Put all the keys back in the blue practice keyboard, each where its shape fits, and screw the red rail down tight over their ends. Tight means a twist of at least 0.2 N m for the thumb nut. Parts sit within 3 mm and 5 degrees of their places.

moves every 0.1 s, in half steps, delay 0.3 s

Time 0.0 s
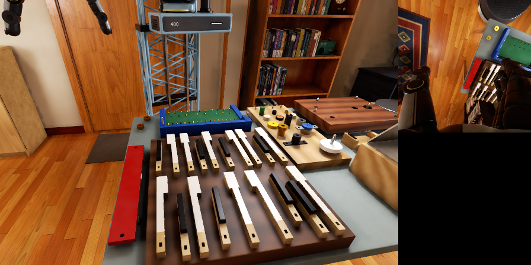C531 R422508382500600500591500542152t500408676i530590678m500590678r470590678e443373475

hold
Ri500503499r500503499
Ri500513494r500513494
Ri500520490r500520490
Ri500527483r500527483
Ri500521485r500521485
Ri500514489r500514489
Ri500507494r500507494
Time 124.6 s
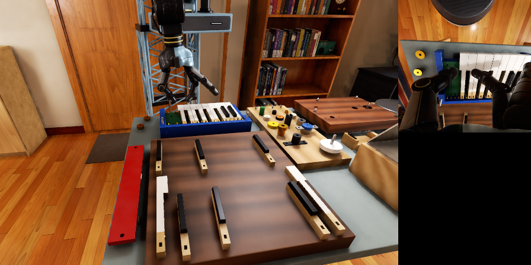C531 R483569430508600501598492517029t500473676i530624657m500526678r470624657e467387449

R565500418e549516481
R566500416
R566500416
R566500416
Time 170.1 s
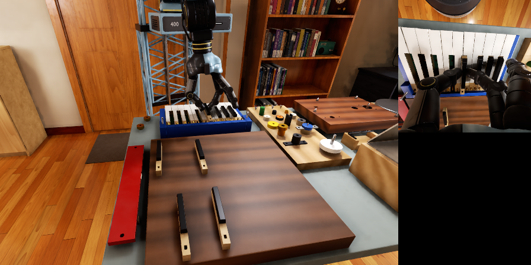C531 R506573421510600498598491517005t500483675i530599675m500512677r470596676e485392445

hold
Rt500508497i500499500m500488495
Rt500503499m500496498
Rt500499500i500501500m500501500
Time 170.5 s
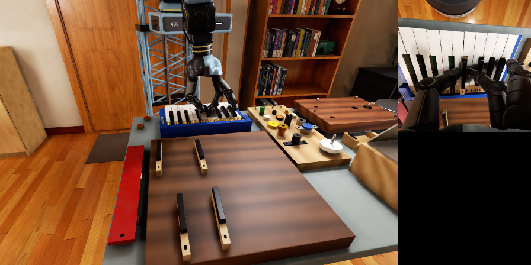C531 R506574421510600498598491517005t500483675i530598675m500512677r470596676e485393444

Ri500501500
Rt500499500
Rt500498500m500500499
Rt500496500m500502499
Rt500496500m500503500
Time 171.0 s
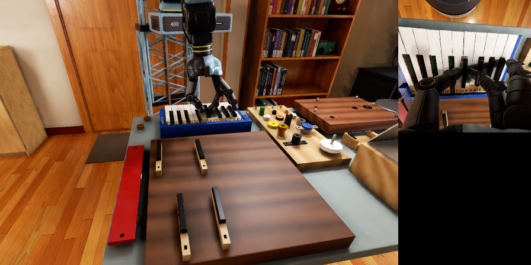C531 R506574421510600498598491517008t500483675i530599675m500514678r470596676e485393444

Rt500496500m500502500
Rt500496500
R500498500
R500486500
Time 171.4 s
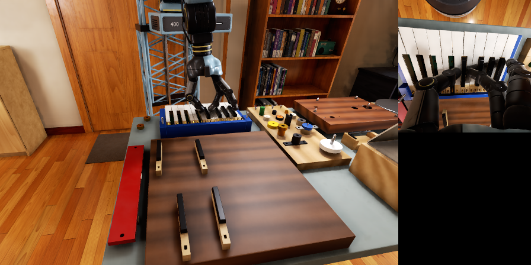C531 R506574421510600498598491517012t500480675i530599675m500516677r470596676e485393444

R500470496t500500501i500506497m500502501r500507497
R500462469t500501501i500514491r500518490
R501466437t500502501i500518488m500502501r500519488
R502482409i500517488m500502500r500516489
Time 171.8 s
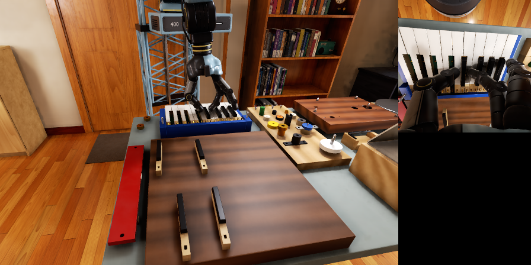C531 R506573421510600498598491517016t500477675i530599675m500517677r470596676e485392444

R502494398503502499500t500501500i500512490r500513491
R502500393i500507494e500530469
R500500392i500503497r500505496
R503500392500502500500i500503497r500503498
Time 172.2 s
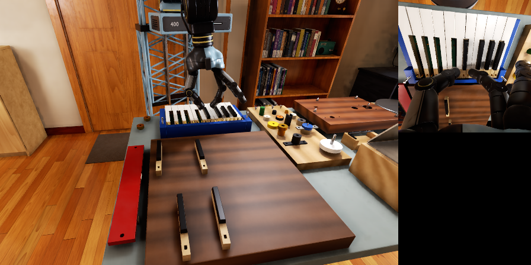C531 R507566407510600499598491517017t500478676i530619662m500519678r470617663e482391445

R502502393
R502502393500502500500
R502500393i500503497
R500500392i500506494r500502498
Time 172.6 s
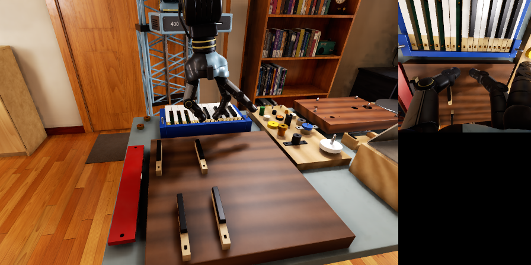C531 R507566387510600500598490516018t500478676i530620661m500520678r470624658e483396440

R500500392499502502500
R503500392
R505500393498502499500
R502502393498502499500
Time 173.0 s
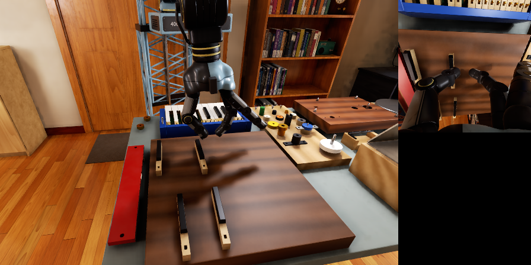C531 R507566364510600501598490515018t500479676i530618663m500520678r470623659e482407432

R499502394500502500500e510574464
R503502396500502500500
R504504406
R500512434
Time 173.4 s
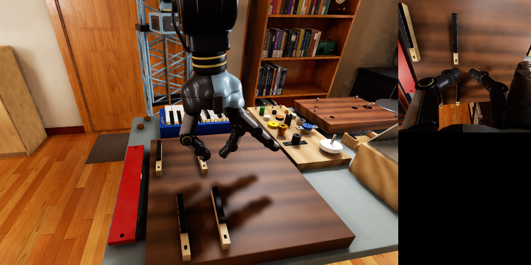C531 R508566338509600501599490513018t500479676i530619662m500520678r470623659e484424422

R500520465497502501500i500503497
R503514488
Ri500506495
hold
